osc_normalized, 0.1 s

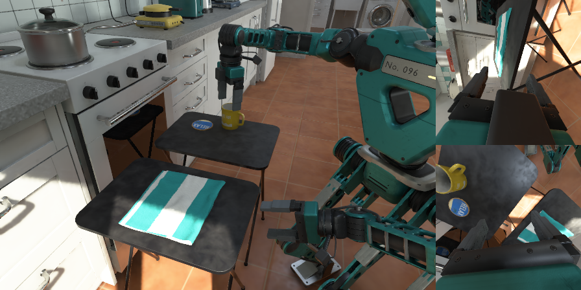R 348 -402 794, 0 0 -100, 0 100 0, 94. L 416 -32 617, 68 -68 -29, -20 21 -96, 84. Camera 756 357 1160, -37 -76 -53, -90 43 1

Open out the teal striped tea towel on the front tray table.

[0.000, 0.000, 0.000, 0.000, 0.000, 0.000, -1.00, 0.040, -0.041, -0.073, 0.000, 0.000, 0.000, -0.32]
